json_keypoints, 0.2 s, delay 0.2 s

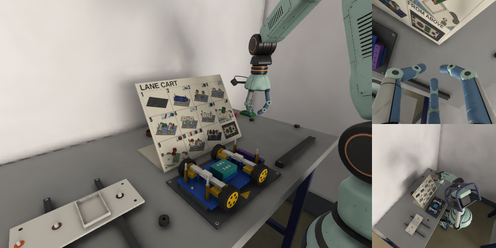R 353 -190 134, -1 -1 -100, 1 -100 1, 31, tips 0 -27 146, 19 11 145, -18 11 146. Base. Camera -20 488 360, 71 -60 -37, -64 -77 0
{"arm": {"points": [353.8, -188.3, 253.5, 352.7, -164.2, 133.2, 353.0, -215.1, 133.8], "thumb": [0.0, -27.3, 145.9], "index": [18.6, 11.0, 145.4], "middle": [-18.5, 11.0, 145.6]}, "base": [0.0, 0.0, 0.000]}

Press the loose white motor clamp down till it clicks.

{"arm": {"points": [328.8, -124.7, 254.0, 328.4, -101.8, 133.6, 328.8, -151.1, 134.3], "thumb": [0.0, -23.7, 146.2], "index": [21.1, 12.0, 146.2], "middle": [-20.8, 11.9, 146.4]}}
